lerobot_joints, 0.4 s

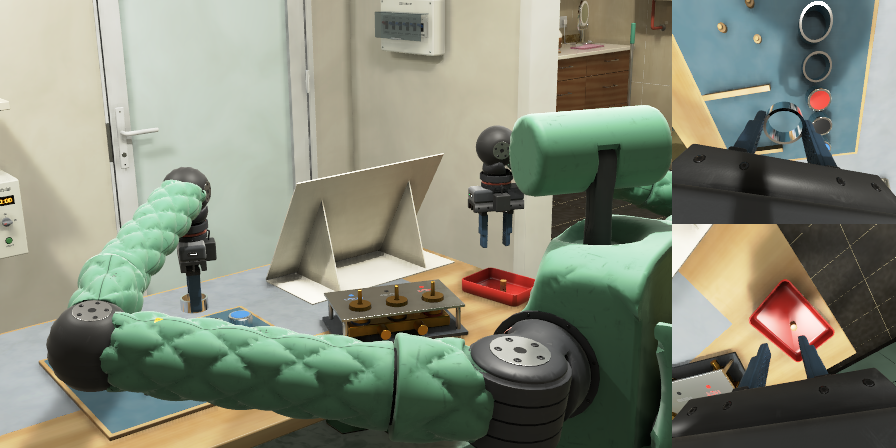R joints 116 97 -95 133 -78 107 84, 450 -520 122, 0 0 -100, -71 -71 0, 40. L joints 98 33 -85 98 98 -98 113, 783 70 123, 0 0 -100, 73 -68 0, 50. Torso joints 500. Camera -335 1214 737, 55 -79 -29, -83 -56 -3
{"right_j1.pos": 116.2, "right_j2.pos": 96.6, "right_j3.pos": -94.5, "right_j4.pos": 133.1, "right_j5.pos": -77.5, "right_j6.pos": 107.3, "right_j7.pos": 83.5, "right_grip.pos": 36, "left_j1.pos": 97.8, "left_j2.pos": 33.2, "left_j3.pos": -84.7, "left_j4.pos": 97.9, "left_j5.pos": 97.6, "left_j6.pos": -98.3, "left_j7.pos": 112.7, "left_grip.pos": 46, "t1.pos": 500.0}

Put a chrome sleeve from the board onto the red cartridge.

{"right_j1.pos": 116.2, "right_j2.pos": 96.6, "right_j3.pos": -94.5, "right_j4.pos": 133.1, "right_j5.pos": -77.5, "right_j6.pos": 107.3, "right_j7.pos": 83.6, "right_grip.pos": 36, "left_j1.pos": 99.0, "left_j2.pos": 29.4, "left_j3.pos": -84.0, "left_j4.pos": 103.1, "left_j5.pos": 100.1, "left_j6.pos": -98.0, "left_j7.pos": 121.9, "left_grip.pos": 37, "t1.pos": 500.0}
